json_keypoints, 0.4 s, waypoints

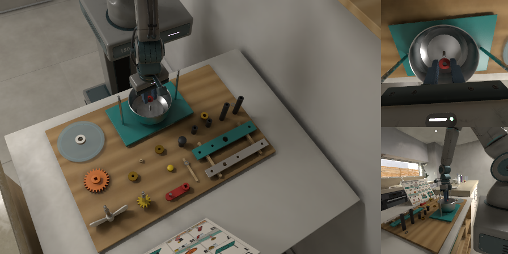R 401 -82 113, 0 0 -100, 6 -100 0, 23. Base. Camera 927 -333 954, -38 33 -87, 50 86 11
{"arm": {"points": [401.5, -82.5, 232.6, 399.8, -61.0, 112.6, 402.3, -103.9, 112.6]}, "base": [0.0, 0.0, 0.000]}

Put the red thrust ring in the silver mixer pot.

{"arm": {"points": [401.3, -82.0, 220.8, 400.3, -71.8, 100.8, 401.4, -92.0, 100.8]}}
